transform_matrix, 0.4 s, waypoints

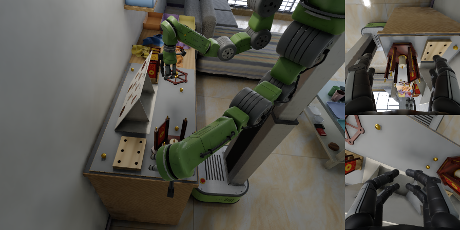R 478 -96 1047, 0 1 -100, -39 92 1, 12, tips 19 -14 146, 18 14 146, -18 14 146, -18 -15 146. L 435 420 1035, -3 -42 -91, 100 -8 0, 126, tips 18 74 147, 18 -74 147, -18 -74 147, -18 74 147. Base. Camera 475 736 1645, -4 -68 -74, -100 -3 8
right matrix: -0.920 -0.393 0.004 0.478 -0.393 0.920 0.013 -0.096 -0.009 0.010 -1.000 1.047; gripper: 0.012; thumb: 0.019 -0.014 0.146; index: 0.018 0.014 0.146; middle: -0.018 0.014 0.146; ring: -0.018 -0.015 0.146
left matrix: 0.071 0.997 -0.029 0.435 0.903 -0.077 -0.423 0.420 -0.424 0.004 -0.906 1.035; gripper: 0.126; thumb: 0.018 0.074 0.147; index: 0.018 -0.074 0.147; middle: -0.018 -0.074 0.147; ring: -0.018 0.074 0.147
base: 0.000 0.000 0.000

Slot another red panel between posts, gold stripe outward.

right matrix: -0.993 -0.120 0.003 0.479 -0.120 0.993 -0.001 -0.261 -0.003 -0.002 -1.000 1.033; gripper: 0.013; thumb: 0.019 -0.015 0.146; index: 0.018 0.015 0.147
left matrix: 0.071 0.997 -0.029 0.435 0.903 -0.077 -0.422 0.420 -0.423 0.003 -0.906 1.035
